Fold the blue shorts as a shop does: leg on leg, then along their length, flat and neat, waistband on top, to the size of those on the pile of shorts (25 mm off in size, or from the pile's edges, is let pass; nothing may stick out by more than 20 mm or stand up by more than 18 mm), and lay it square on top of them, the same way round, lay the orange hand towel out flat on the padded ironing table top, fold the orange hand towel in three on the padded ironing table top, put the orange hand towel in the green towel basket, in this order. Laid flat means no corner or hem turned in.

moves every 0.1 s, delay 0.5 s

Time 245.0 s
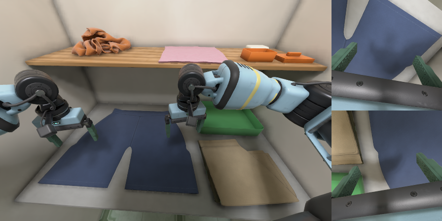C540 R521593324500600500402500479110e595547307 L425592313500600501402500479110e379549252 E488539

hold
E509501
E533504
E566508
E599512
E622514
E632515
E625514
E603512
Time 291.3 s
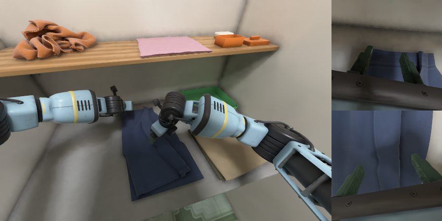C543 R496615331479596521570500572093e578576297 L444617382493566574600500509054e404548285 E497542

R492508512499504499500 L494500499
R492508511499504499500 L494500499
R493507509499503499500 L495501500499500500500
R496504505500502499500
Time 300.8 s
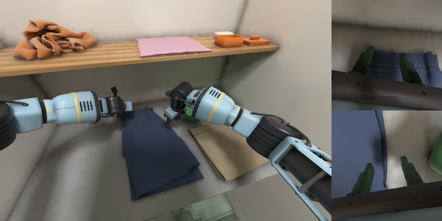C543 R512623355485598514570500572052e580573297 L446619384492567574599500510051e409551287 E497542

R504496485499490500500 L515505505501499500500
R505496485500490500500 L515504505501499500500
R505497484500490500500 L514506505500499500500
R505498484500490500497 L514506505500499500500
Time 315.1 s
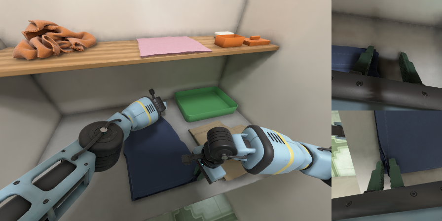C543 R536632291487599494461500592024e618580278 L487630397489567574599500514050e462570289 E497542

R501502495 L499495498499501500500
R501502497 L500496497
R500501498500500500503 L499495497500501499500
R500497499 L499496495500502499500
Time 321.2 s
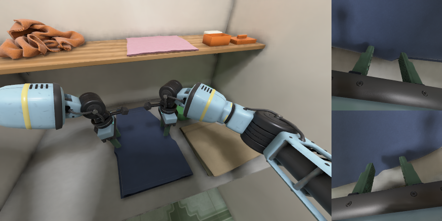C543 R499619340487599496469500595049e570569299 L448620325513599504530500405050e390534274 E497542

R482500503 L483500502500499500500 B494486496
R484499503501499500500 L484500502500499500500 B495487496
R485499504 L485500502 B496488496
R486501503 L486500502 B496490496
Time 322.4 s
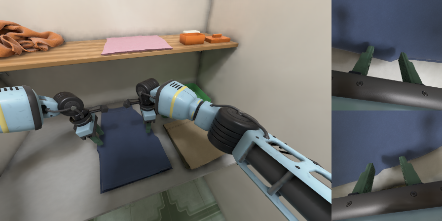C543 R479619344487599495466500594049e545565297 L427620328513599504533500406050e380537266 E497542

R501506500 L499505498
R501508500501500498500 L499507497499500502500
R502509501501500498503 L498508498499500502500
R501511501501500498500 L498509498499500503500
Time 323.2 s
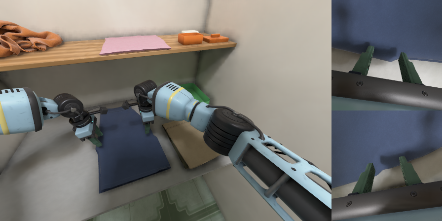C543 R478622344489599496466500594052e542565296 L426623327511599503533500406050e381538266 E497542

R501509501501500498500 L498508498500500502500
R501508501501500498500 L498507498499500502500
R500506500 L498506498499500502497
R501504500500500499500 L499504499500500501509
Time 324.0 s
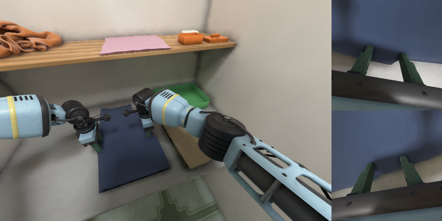C543 R479631345496600499466500594052e539568294 L424631325504600501533500406051e382540269 E497542

hold
R500501500 L499501500
R500504500 L500503500
R500506500 L500506500
R500506500 L500506500
R499506500 L500506499
R499506500 L500506499
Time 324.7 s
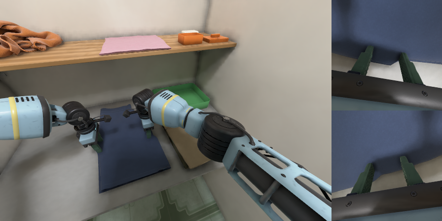C543 R480631345497600499466500594052e538568294 L424631325503600501533500406052e382541269 E497542

R499506500
L500505500
R500505500
hold
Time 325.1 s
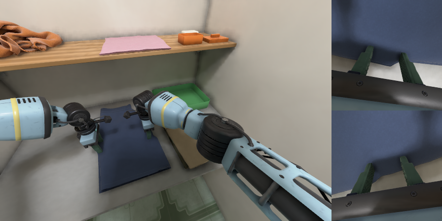C543 R479633345497600499466500594052e537569294 L424632325503600502533501406052e382541269 E497542

R499504500 L500504499
hold
hold
hold
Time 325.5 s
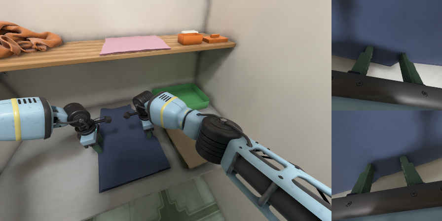C543 R479633345497600499466500594052e537569294 L424632326503600502533501406052e383541270 E497542

R500504500500500500493 L500504500499500500493
hold
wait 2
R500505501500501500494 L500505499499500499495
hold
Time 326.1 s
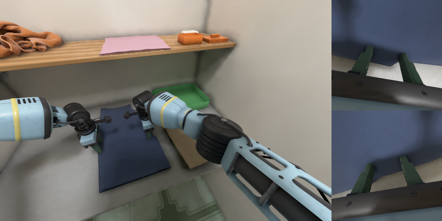C543 R479633345497600499466500594051e537569294 L424632325503600502533501406052e383541269 E497542

R500504500
hold
R500504501500500500495 L500505498498500500494
hold
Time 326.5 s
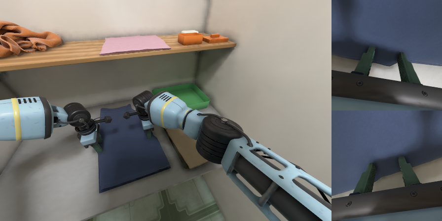C543 R479633345497600499466500594041e537569294 L424632326503600502533501406041e383541269 E497542

R500505501
hold
R500504500500500501493 L500505498499500500494
hold
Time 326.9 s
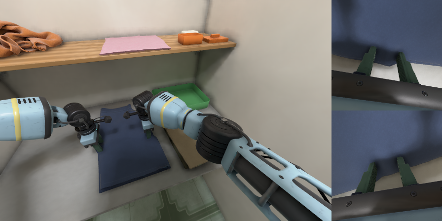C543 R479633345497600499467500594037e537569294 L424632326503600502533501406036e383542270 E497542

R500505501500500500500
hold
R500504501500500500495 L499505498499500499494
hold
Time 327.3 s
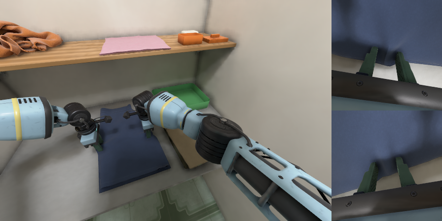C543 R479633345497600499467500594031e537569294 L424632326503600502533501406031e383542270 E497542

hold
L500506498
R500505500500500500493 L500506498498500500493
L499505498
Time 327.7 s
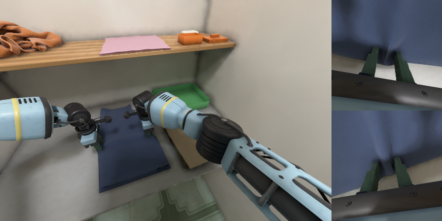C543 R479633345497600499467500594026e537569294 L424632326503600502533501406026e383542269 E497542

L499505498
hold
R501504501500500500494 L499505498499500500494
hold
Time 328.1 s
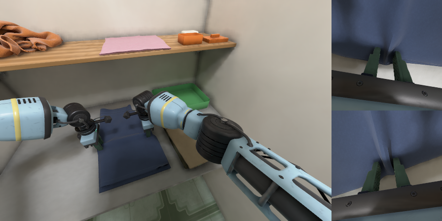C543 R479633345497600499466500594020e537569294 L424632326503600502533501406020e383542270 E497542

L499506498
R501505500
R500505500500500500495 L499505498499499500493
hold
hold
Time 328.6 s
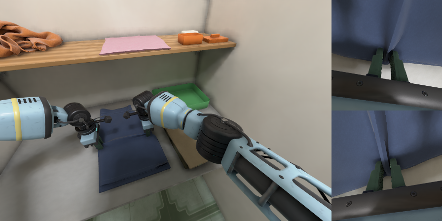C543 R479633345497600499466500594015e537569294 L424632326503600502533501406016e383542269 E497542

hold
R501504500499500500494 L499505499499500500497
L499505499499500500497
R500505500
hold
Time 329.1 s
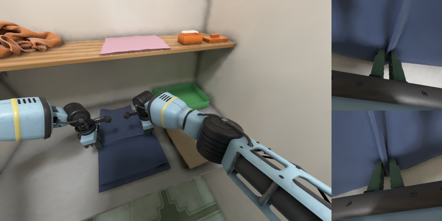C543 R479633345496600499466499594013e537569294 L424632326504600502534501406010e382542269 E497542

R501505500500501499495
hold
hold
hold
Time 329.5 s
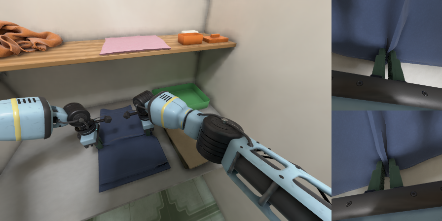C543 R479633345496600499466500594011e537569294 L425632326504600502534501406008e382542269 E497542

hold
R501504500
hold
R501505500
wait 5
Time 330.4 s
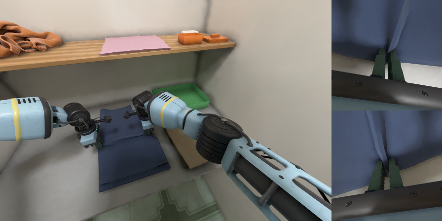C543 R479633345497600499467500594011e537569294 L425632326504600502534501406008e382542269 E497542

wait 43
L499506499
hold
hold
hold
hold
R501505500499500500510 L499505498499501501505
R501505499499500500504 L499505497
R501505498 L500505497499500500506
R502505497500500500500 L500504497
R502505497500500500510 L500504497499500500505
R502505496 L500504496
R502505496499500500512 L500504496500500500505
R502505497 L500505496
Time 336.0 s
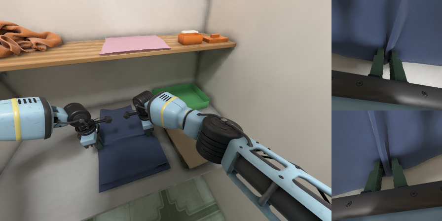C543 R479633345497600499466500594016e537569294 L425632325503600502533501406018e382542269 E497542

R502504497499500499505 L500504497499500500505
R502504496 L500504496
L500505497
R501505498 L500504497
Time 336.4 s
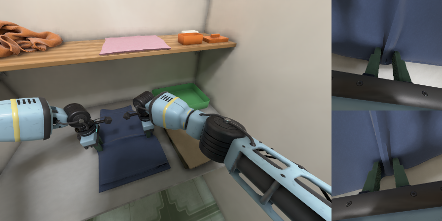C543 R480633344496600499466499594029e540570295 L425632324503600501534500406027e382541269 E497542

hold
hold
R501505498499500500496 L500504497499500500495
R501504497 L500505497
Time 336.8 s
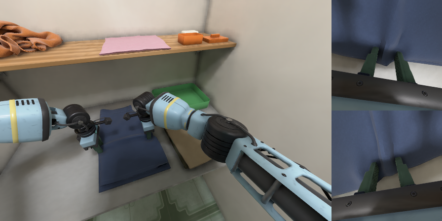C543 R480633342497600499466500594035e541570295 L425632323503600502534501406033e382541268 E497542

R502504497500500500495 L500505496499500500490
R502505497 L500505496498500500496
R501505497499500500497 L501505495498500500497
R501505497 L501505495
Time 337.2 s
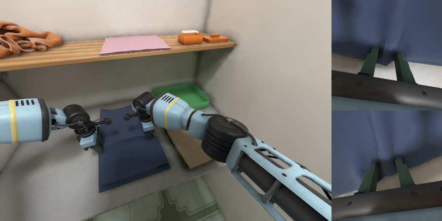C543 R480633342497600499466500594032e541570295 L425632323503600502534501406033e382541268 E497542

R502505497499500500495 L500505495499500500497
R502504496 L500505494
R502505497500501499496 L501505494498500500495
R502505497 L501505494
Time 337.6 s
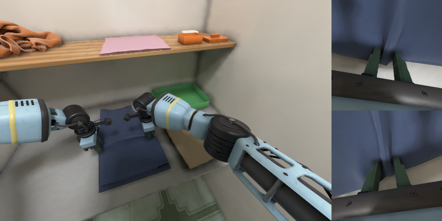C543 R480633341496600499466499594025e543570295 L426632322503600502534501406022e381541268 E497542

R502505497499500500496 L501505495498500500496
R502505496 L501505494
R502505496499500499496 L501505494499500500496
R502505496 L501505494
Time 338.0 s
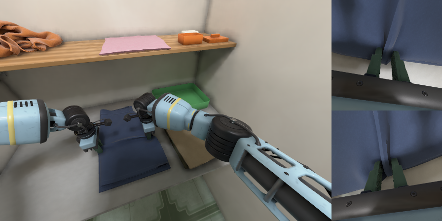C543 R481633341496600499466499594017e544571296 L426632321503600502534501406016e381541268 E497542

R502504496499500500494 L500505494498500499495
R502505497499500500494 L500505495498500499495
R502505499500500499495
R502505499500500499495
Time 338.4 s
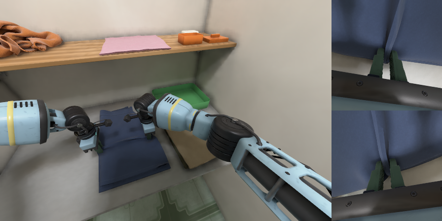C543 R481633340496600499466499594012e545571296 L426632320503600503534502406010e381541267 E497542

R502505499499501500495
L500506496498500500490
R502505499499500499500
L499505496
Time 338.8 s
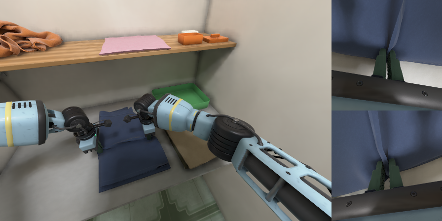C543 R481633339496600500466499594010e546571296 L427632320503600503534501406005e380541267 E497542

hold
hold
hold
hold
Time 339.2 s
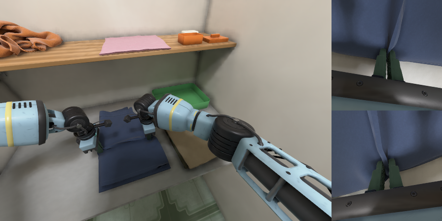C543 R481633339496600499466499594010e546571296 L427632320504600502534501406005e381541267 E497542

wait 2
R502503499 L500503496
R502500499 L500501496e498505498
R501497499 L499498497e496505496
R501494499 L499495498e497502497
R501493499 L500493498e498500498
R501491500 L500491499e498499498
R500491500 L499491500
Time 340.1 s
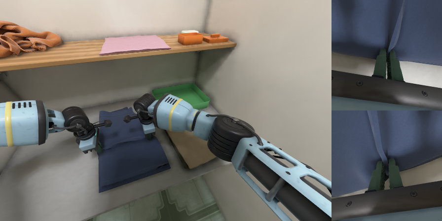C543 R481633339496600499466500594010e546571296 L427632320504600502534500406005e380542266 E497542

R500492500 L499492500
R500492500 L500493500
R500495500 L500496499
L500497500
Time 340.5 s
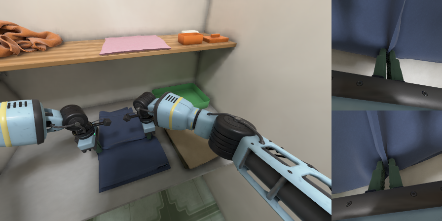C543 R482630338497600499466500594010e547570297 L427629319504600501534500406005e379542265 E497542

hold
hold
hold
R500497500 L500498499
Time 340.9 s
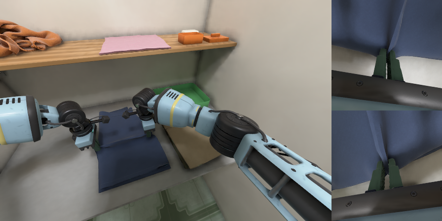C543 R482626338497600499466500594010e548568297 L426626319504600501534500406005e378540264 E497542

R500494500 L500494499
R500491500 L500491500
R501491499 L500490500
R501490500 L500490500
R500489500 L500489500
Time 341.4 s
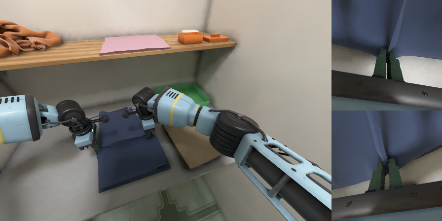C543 R481626338497600499466500594010e547568297 L427625319504600501534500406005e378540264 E497542

R500489500 L499490500
R500490500 L499490500
R500492500 L500491499
R500494500 L500493499
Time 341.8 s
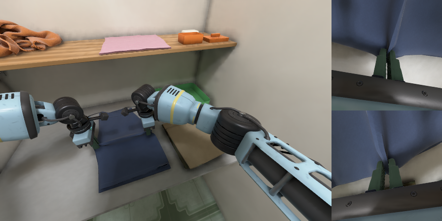C543 R482621338497600499466500594010e548566298 L427621319504600501534500406005e378539263 E497542

R500496500 L500496500
hold
hold
hold
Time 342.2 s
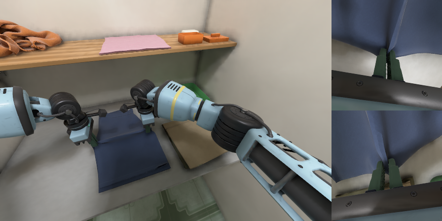C543 R482617338497600499466500594010e548563298 L427616319504600501534500406005e377537262 E497542

hold
R501497500501500500500 L500497500501500500500
R501493499 L500493499
R501491499502500501500 L500490499502500501500
R500490499503500501500 L500489499503500501500
R501489499 L501489499503500500500e498492495
